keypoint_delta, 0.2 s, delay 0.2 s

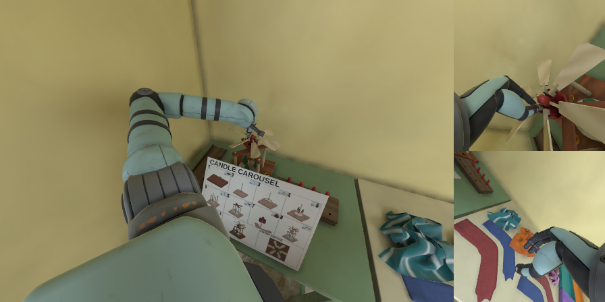R 613 344 -221, 9 100 2, 42 -5 91, 32, tips 13 17 104, 20 61 105, 6 62 105. L 86 408 561, -11 98 18, -49 11 -87, 0, tips 13 -33 104, 14 -45 106, 6 -38 53. Base. Head 61 41. Camera 678, -2 67 74, 100 4 0

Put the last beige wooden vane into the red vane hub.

R500500500500500500500500500t500500500i500500500m500500500 L496508499506501500504500501t501489496i502512495m500500500 B500500500
